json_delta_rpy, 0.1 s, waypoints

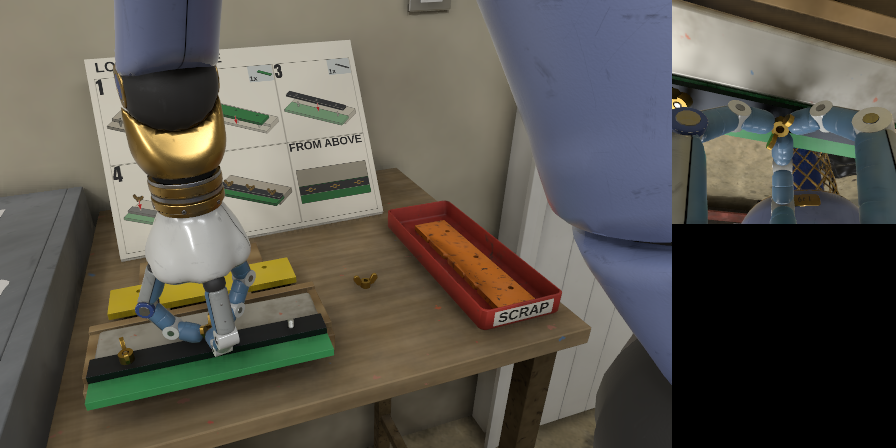R 444 60 55, 0 0 -100, -56 -83 0, 10, tips 0 -17 132, 12 5 132, -8 3 129. Base. Camera 57 170 381, 74 -49 -46, -57 -82 -2

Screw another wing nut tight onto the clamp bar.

{"arm": {"position": {"x": -0.2, "y": 0.2, "z": -1.2}, "rotation": {"roll": 0.0, "pitch": 0.0, "yaw": 3.1}, "grip": 0.09, "thumb": {"thumb_x": 0.0, "thumb_y": -1.2, "thumb_z": -1.1}, "index": {"index_x": 1.1, "index_y": 0.2, "index_z": -1.0}, "middle": {"middle_x": -2.4, "middle_y": 0.9, "middle_z": 0.2}}, "base": {"forward": -0.1, "left": -0.4, "turn_left": 0.0}}
